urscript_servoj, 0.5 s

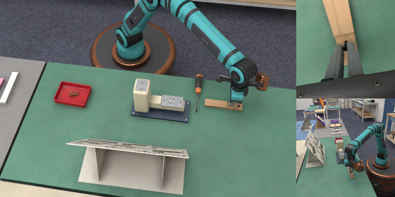R joints -44 25 72 0 82 -45, 670 589 42, 0 -1 -100, -100 1 0, 8. Camera 1518 351 1295, -54 -9 -83, -14 99 -2
servoj([-0.7697, 0.4403, 1.2641, -0.0050, 1.4373, -0.7872])
rq_move(236)

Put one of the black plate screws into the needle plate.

servoj([-0.6791, 0.3564, 1.3006, -0.0048, 1.4846, -0.8775])
rq_move(239)
